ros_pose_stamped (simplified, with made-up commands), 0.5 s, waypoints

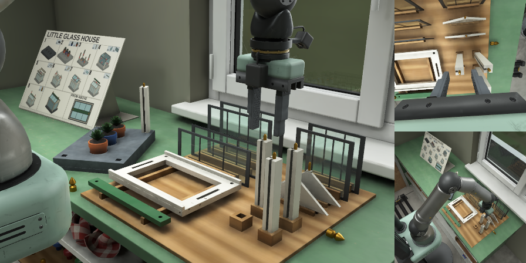R 491 -128 967, 0 0 -100, 0 -100 0, 44. Camera -117 -582 1209, 66 68 -32, 72 -69 0
pose: {position: {x: 0.4907, y: -0.1276, z: 0.9669}, orientation: {x: -1.000, y: 0.000, z: 0.002, w: 0.002}}
gripper: {position: 0.0445}

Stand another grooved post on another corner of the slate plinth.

pose: {position: {x: 0.4913, y: -0.1265, z: 0.9008}, orientation: {x: -1.000, y: 0.004, z: -0.001, w: -0.001}}
